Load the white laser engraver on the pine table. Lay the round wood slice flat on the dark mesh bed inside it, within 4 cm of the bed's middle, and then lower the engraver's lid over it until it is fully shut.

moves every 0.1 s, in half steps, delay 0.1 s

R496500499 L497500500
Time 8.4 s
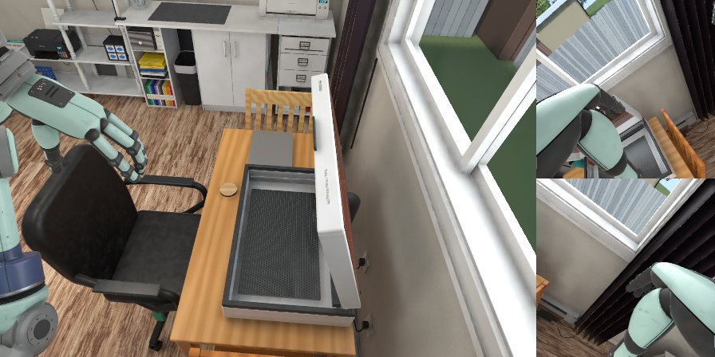C548 R480609241500600500600500492096t515488623i521606624m504606625r487607622e421599177 L441585332500600499400500507096t515512623i521394624m504394625r487393622e371603358

Lt505497501i501496499m500499500
Lt529479502i504486493m500489498r499496499
Lt553446491i508471482m501471491r497483493
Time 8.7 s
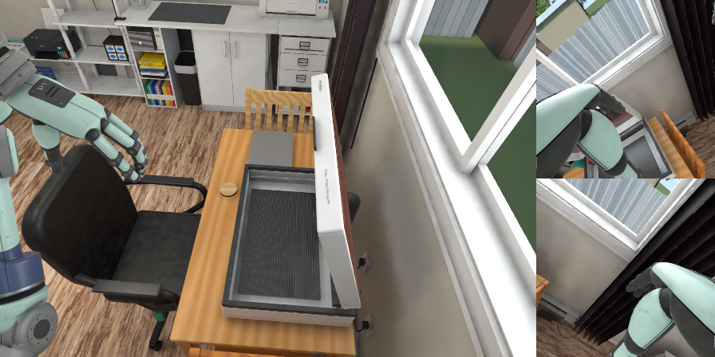C548 R480609241500600500600500492096t515488623i521606624m504606625r487607622e421599177 L441585332500600499400500507096t518510624i522393624m504393625r487393622e371603358

Lt550417470i511464473m501458480r493471484
Lt529425464i509473477m502463477r491467477
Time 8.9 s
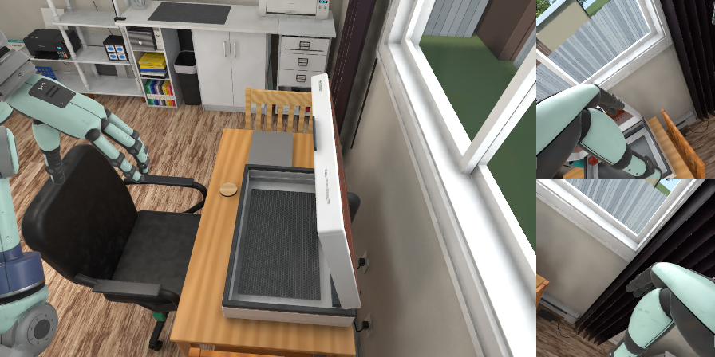C548 R480609241500600500600500492096t515488623i521606624m504606625r487607622e421599177 L441585332500600499400500507096t544493625i525383619m504382623r486388620e371603358

Lt503451472r493477481
Lt495476484i503493491m501491490r496487486
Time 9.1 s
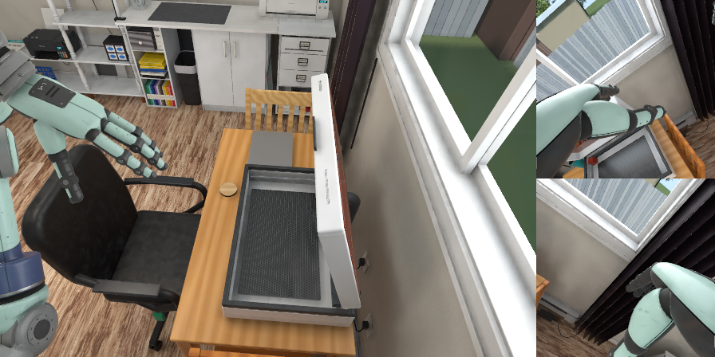C548 R480609241500600500600500492096t515488623i521606624m504606625r487607622e421599177 L441585332500600499400500507060t575428596i533358599m505348604r479360603e371602358

Lt495489494
Lt497495498i501498497
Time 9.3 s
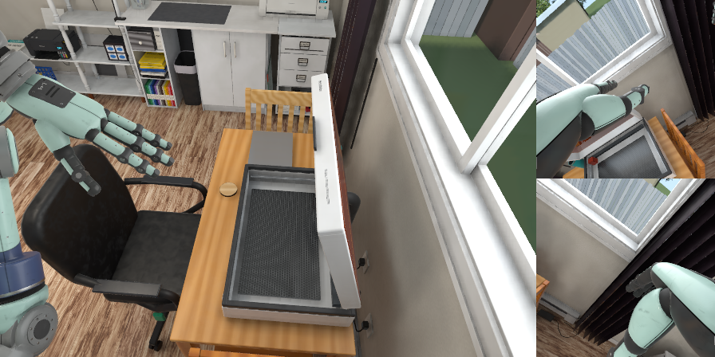C548 R480609241500600500600500492096t515488623i521606624m504606625r487607622e421599177 L441585332500600499400500507052t572417589i534356596m506345600r478354596e371602358

L495506514501496498500i499503503m500503503r500502503
L494518535501490496500i499507508m500507508r501506507
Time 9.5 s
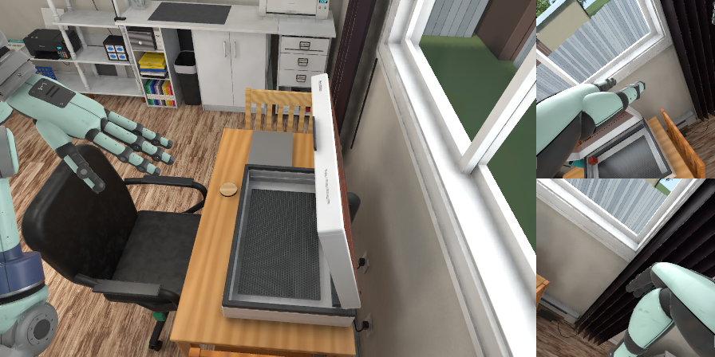C548 R480609241500600500600500492096t515488623i521606624m504606625r487607622e421599177 L441585333500600500400500507049t570413587i535354593m506343598r477353595e371603359

L497530562501484496500i499509510m500510511r501509510
L499542583502478494500i499510510m500511511r501508508
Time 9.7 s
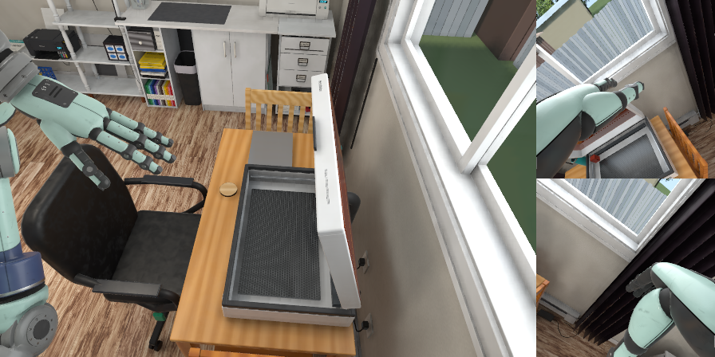C548 R480609241500600500600500492096t515488623i521606624m504606625r487607622e421599177 L441588337502600500400502502044t569412587i534359599m506348604r478358601e369606362

L501548597503474492500i498511510m500513511r501506505
L504550600503472492500i498515511m500517512r501506504
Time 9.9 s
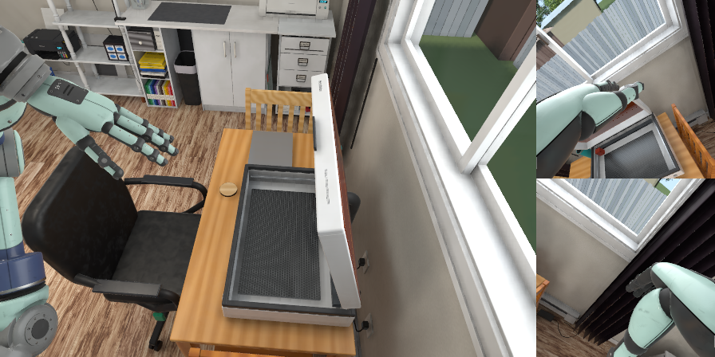C548 R480609241500600500600500492096t515488623i521606624m504606625r487607622e421599177 L441593347504600501400504493037t569412587i533365605m506355611r479365608e367612368

L507550599503472492500i497517511m500519511r501506503
L508550597503474492500i499509505m500509506r500506503
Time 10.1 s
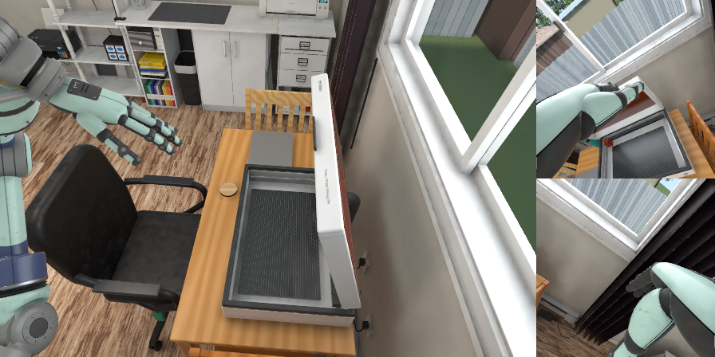C548 R479609241500600500600500492096t515488623i521606624m504606625r487607622e421599177 L442598357506600502402506483028t569412587i532374612m506366619r480371613e366618372

L511550597505474494500i499507503m500507504r501507503
L513552598505474494500i500499500m500501500r500503500
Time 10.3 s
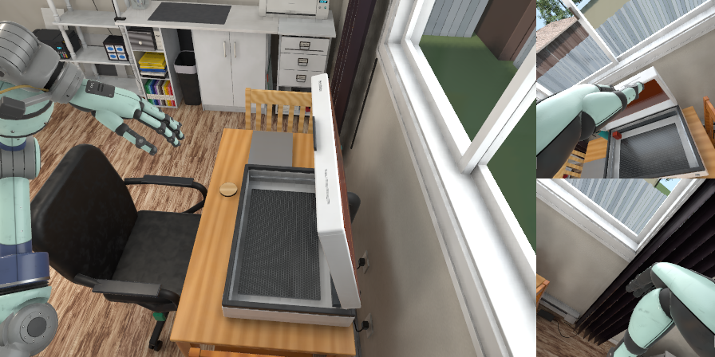C548 R480609241500600500600500492096t515488623i521606624m504606625r487607622e421599177 L444604368509600504404509474020t569412587i530381616m506373623r480377617e366625377

L514552599505474494500i499504502m500506502r499491493
L517552599505476494500t499500500i499509504m500510504r500498497
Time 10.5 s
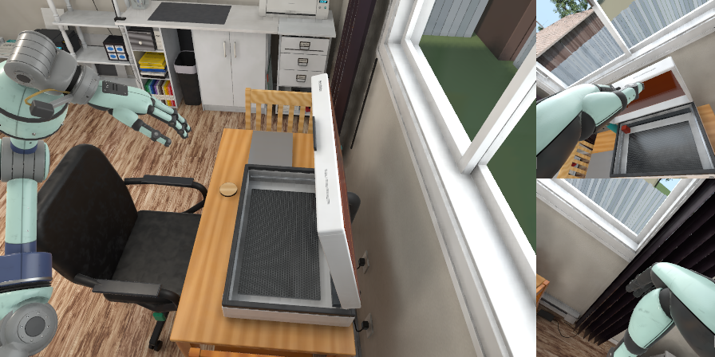C548 R480609241500600500600500492096t515488623i521606624m504606625r487607622e421599177 L445608376510599505406511467019t569412587i530382616m506375624r481380619e367628379

L518554597505476494500t499499499i498514505m500516506r501508503
L518556595505478494500t499499499i499510503r501511505
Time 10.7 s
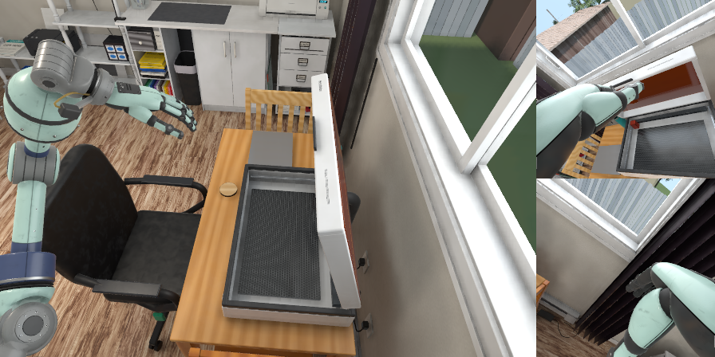C548 R480609241500600500600500492096t515488623i521606624m504606625r487607622e421599177 L448615389512599508411514457013t568412587i530388619m506381626r480375615e369638384

L516556593506478495500t501500500i501494497m500492497r500505502
L514560597506478495500
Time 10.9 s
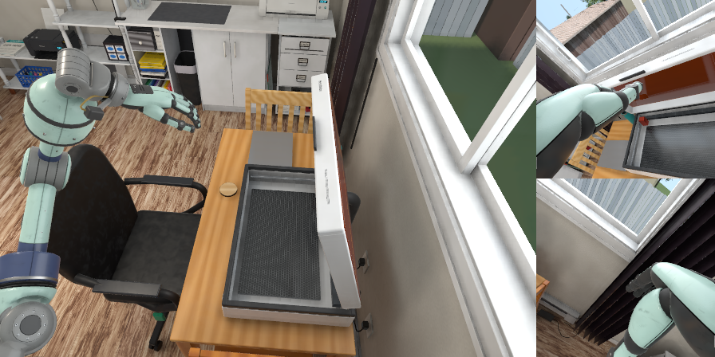C548 R480609241500600500600500492096t515488623i521606624m504606625r487607622e421599177 L451621399514599510415517450004t568411586i529395621m506390629r481384619e372645386

L512562593505478496500
L510558584505480496500e520544510
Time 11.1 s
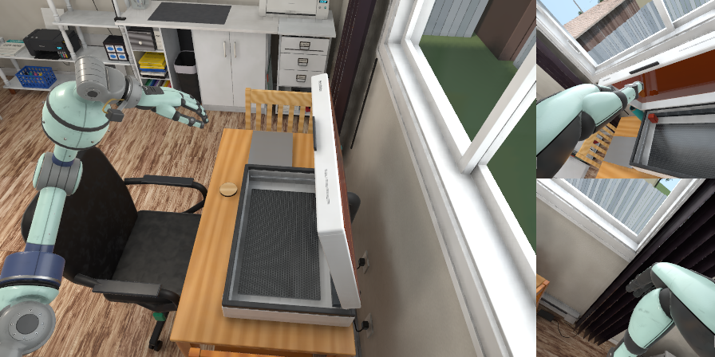C548 R480609241500600500600500492096t515488623i521606624m504606625r487607622e421599177 L452626406514598513418519445014t569412587i530387618m506380626r481384619e374649387

L510556579505482496500i500499500e493516503
L509558583506482495500e483508500
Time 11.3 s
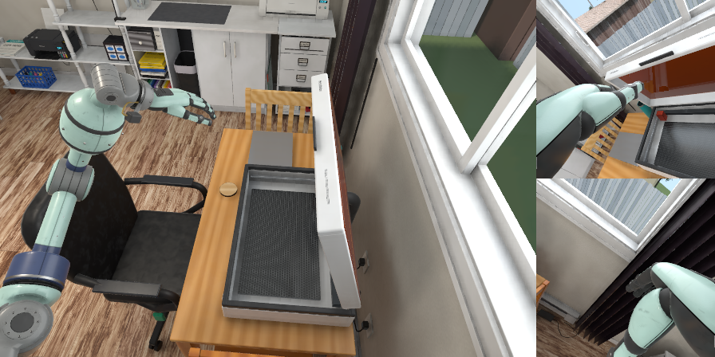C548 R480609242500600500600500492096t515488623i521606624m504606625r487607622e421599177 L455634418515598515424521439017t569412587i530384617m506376624r480383618e374655389

L509564586505482494500e490508500
L511568587505482494500
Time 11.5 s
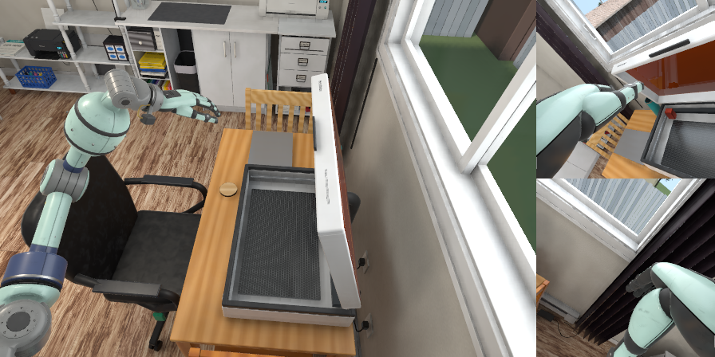C548 R480609241500600500600500492096t515488623i521606624m504606625r487607622e421600177 L457640427515597518428524434017t569412587i530384617m506376624r480383618e370655388

L514572589506482495500
L515574588506482495500
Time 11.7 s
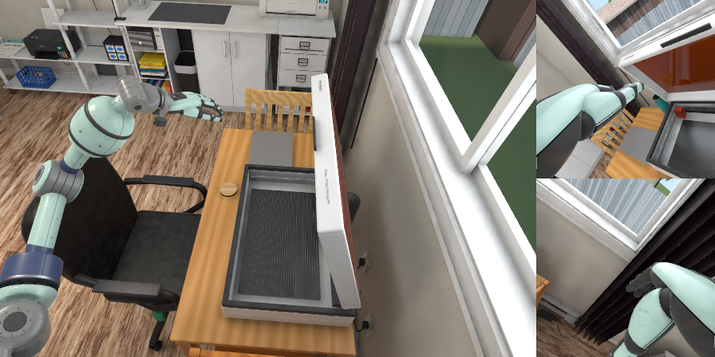C548 R479609241500600500600500492096t515488623i521606624m504606625r487607622e421599177 L458645433516597519432525431017t569412587i530384617m506376624r480383618e368655388

L510572584505482494500
L506572584506484495500
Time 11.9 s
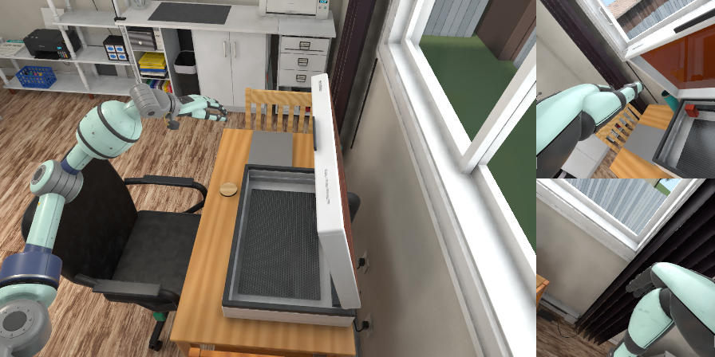C548 R480609241500600500600500492096t515488623i521606624m504606625r487607622e421600177 L460655445516596523439528426017t569412587i530384617m506376624r480383618e367656388

L506574584506484495500
L506576584506484495500
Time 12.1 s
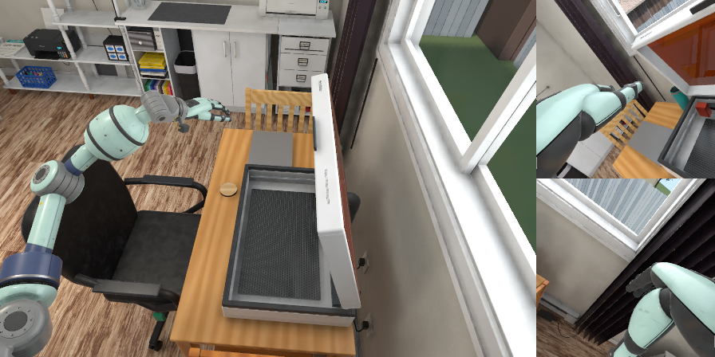C548 R480609241500600500600500492096t515488623i521606624m504606625r487607622e421600177 L461663454516595526443531423017t569412587i530384617m506376624r480383618e369657389

L504580582506484495500
L503580581506484495500
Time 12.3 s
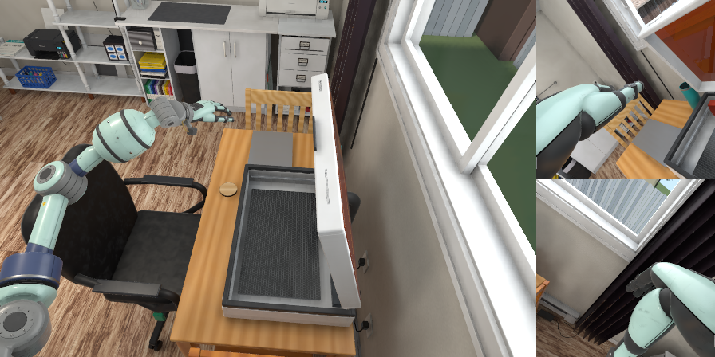C548 R479609241500600500600500492096t515488623i521606624m504606625r487607622e421600177 L462669461516595528447532421017t569412587i530384617m506376624r480383618e370658389

L504580580506486495500
L500582579506486495500
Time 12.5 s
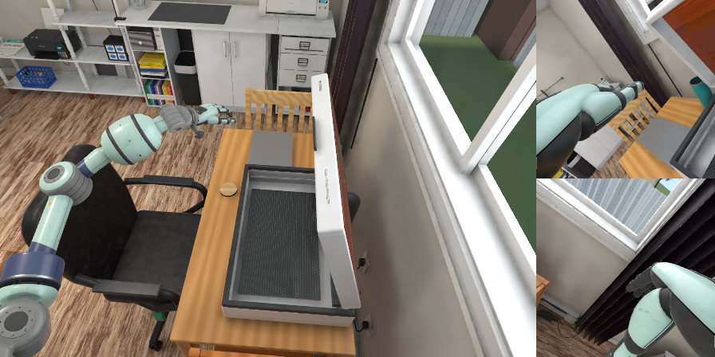C548 R480609241500600500600500492096t515488623i521606624m504606625r487607622e421600177 L462680472516594531454535419017t569412587i530384617m506376624r480383618e375660389

L499582576506486495500
L496580574506486495500
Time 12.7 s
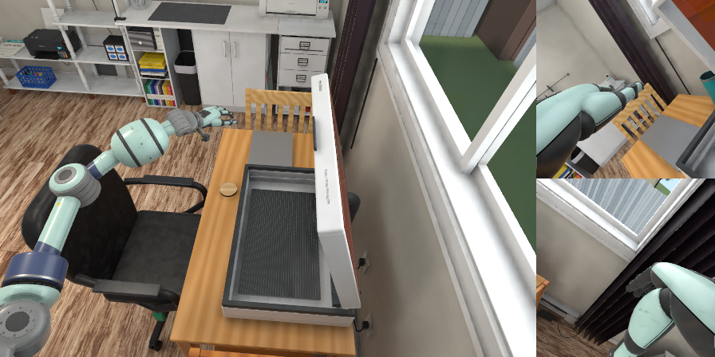C548 R480609241500600500600500492096t515488623i521606624m504606625r487607622e421600177 L463688480516593534458538417017t569412587i530384617m506376624r480383618e381663390

L495574565505488496500
L494560552505490496500
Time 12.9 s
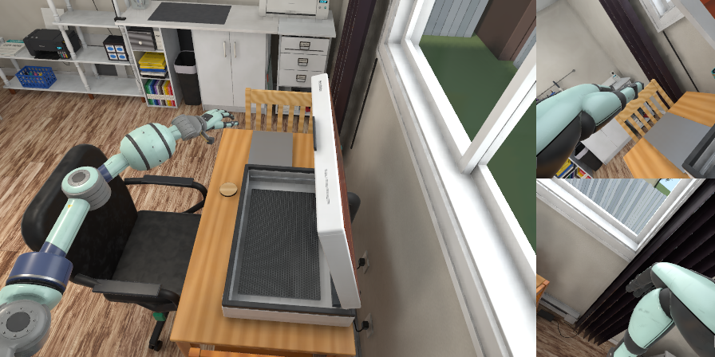C548 R480609241500600500600500492096t515488623i521606624m504606625r487607622e421599177 L463696488516592537463540416017t569412587i530384617m506376624r480383618e388666390

L495544534504492498500
L494524515
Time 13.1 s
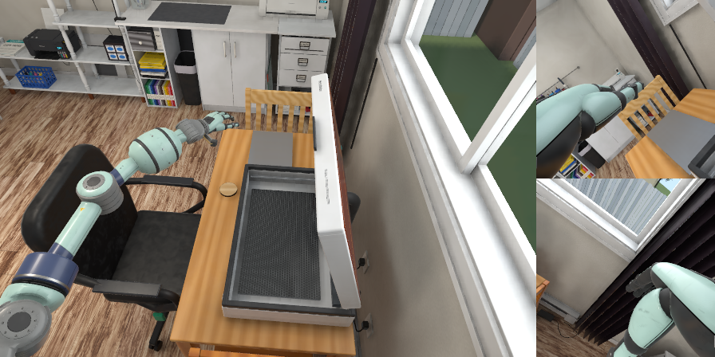C548 R480609241500600500600500492096t515488623i521606624m504606625r487607622e421600177 L463701492516591538465541416017t569412587i530384617m506376624r480383618e392668389

hold
hold
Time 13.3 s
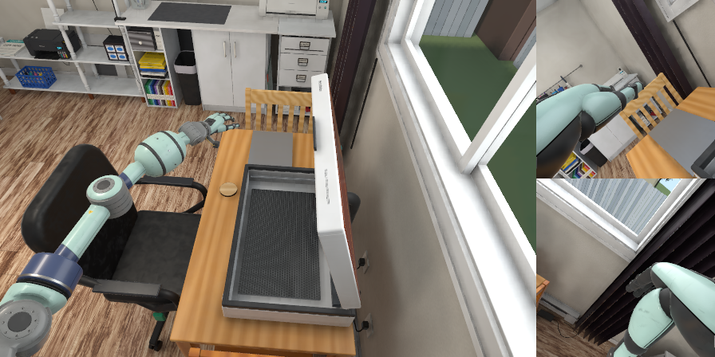C548 R480609241500600500600500492096t515488623i521606624m504606625r487607622e421599177 L463704495515591539467542415017t569412587i530384617m506376624r480383618e397670388

hold
hold
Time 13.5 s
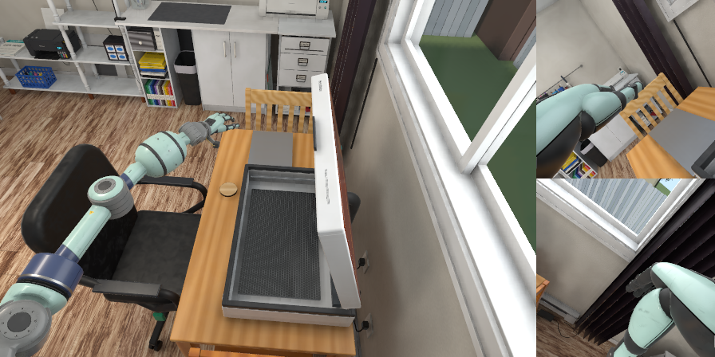C548 R480609241500600500600500492096t515488623i521606624m504606625r487607622e421599177 L463704495515591539467542416017t569412587i530384617m506376624r480383618e397670388

hold
L492500497
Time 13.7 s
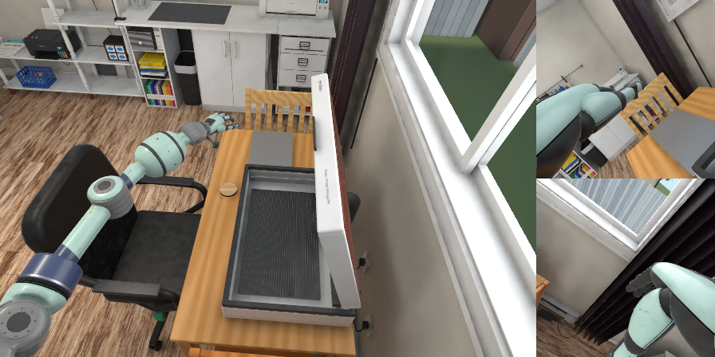C548 R479609241500600500600500492096t515488623i521606624m504606625r487607622e421599177 L463704495515591539467542416017t569412587i530384617m506376624r480383618e397670388

L491500496
hold
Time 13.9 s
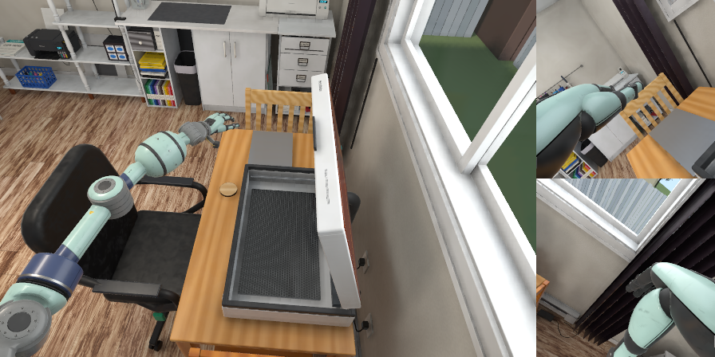C548 R480609241500600500600500492096t515488623i521606624m504606625r487607622e421599177 L462704495515591539467542415017t569412587i530384617m506376624r480383618e396670389

hold
hold
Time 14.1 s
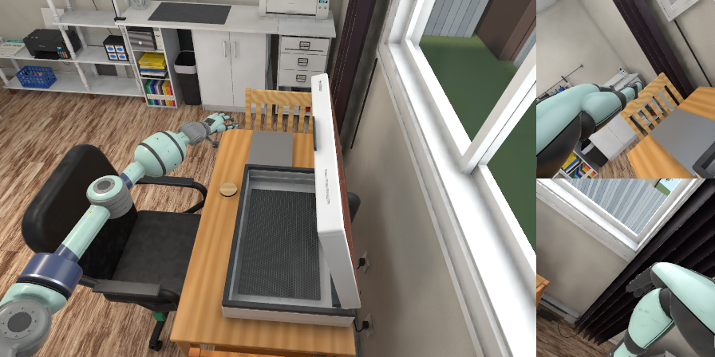C548 R480609241500600500600500492096t515488623i521606624m504606625r487607622e421599177 L462704495515591539467542416017t569412587i530384617m506376624r480383618e396670389

L486512499
L477522501
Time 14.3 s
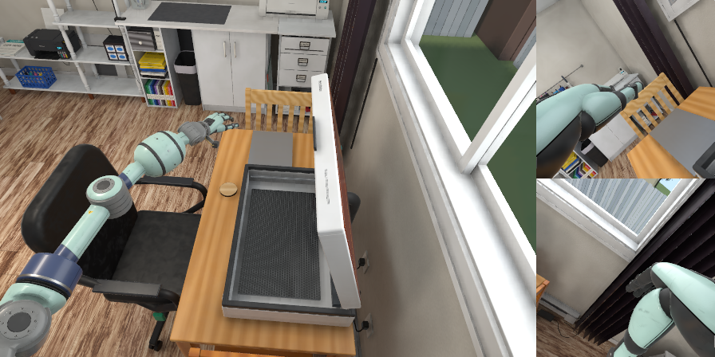C548 R480609241500600500600500492096t515488623i521606624m504606625r487607622e421599177 L462704495515591539467542415017t569412587i530384617m506376624r480383618e396670389

L478518499
L487506498
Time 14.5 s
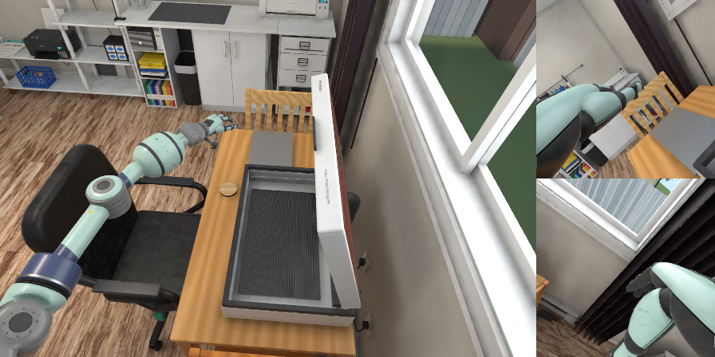C548 R480609241500600500600500492096t515488623i521606624m504606625r487607622e421599177 L460706496515591539467542416017t569412587i530384617m506376624r480383618e394670389

L492500497
hold
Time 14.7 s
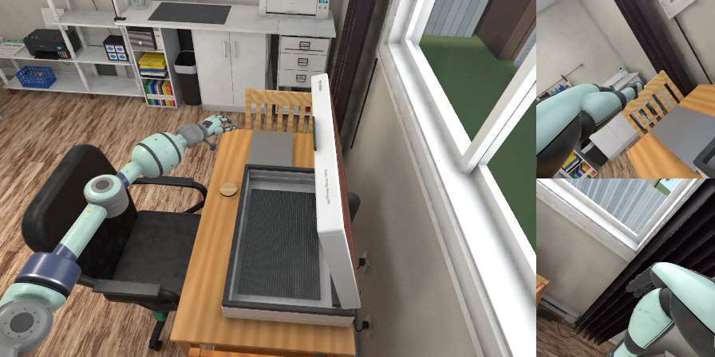C548 R479609241500600500600500492096t515488623i521606624m504606625r487607622e421599177 L459707496515591539467542416017t569412587i530384617m506376624r480383618e394670389

hold
hold
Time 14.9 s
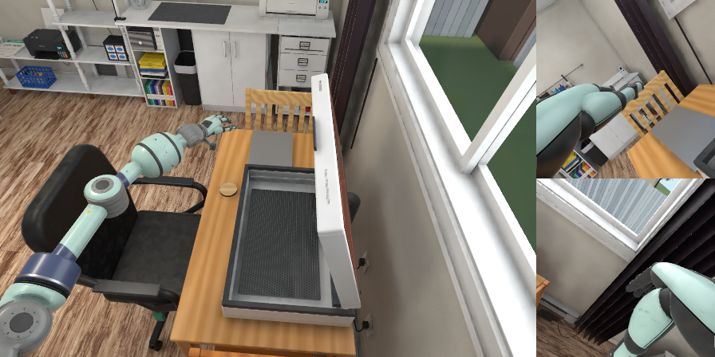C548 R480609241500600500600500492096t515488623i521606624m504606625r487607622e421599177 L460707496515591539467542416017t569412587i530384617m506376624r480383618e394670389

R494500501 L494502498
R494506501e517516507 L492508497e524516495
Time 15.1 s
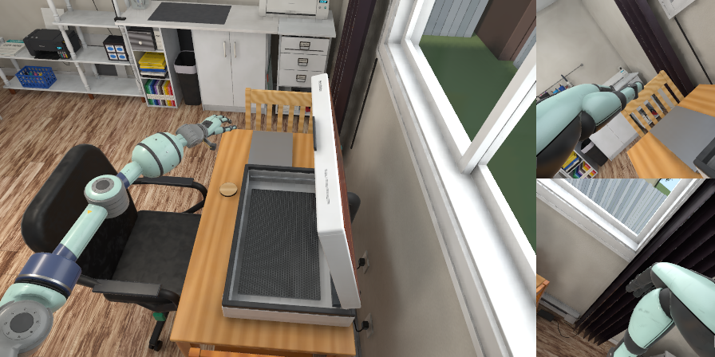C548 R480609241500600500600500492096t515488623i521606624m504606625r487607622e421599177 L460707496515591539467542415017t569412587i530384617m506376624r480383618e394670389

R496514499e516526509 L494516495e522524496
R497524500e516536509 L494522495e522534496
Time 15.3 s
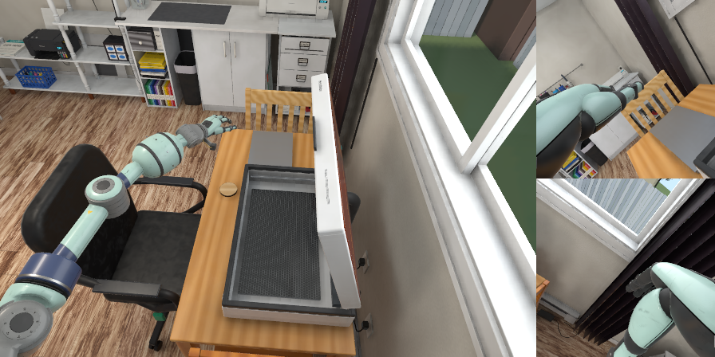C548 R479610241500600500600500492096t515488623i521606624m504606625r487607622e421601177 L459708496515591539467542415017t569412587i530384617m506376624r480383618e394671389

R497530500e515542511 L498528496e525542496
R497536500e516548509 L495538496e525550496
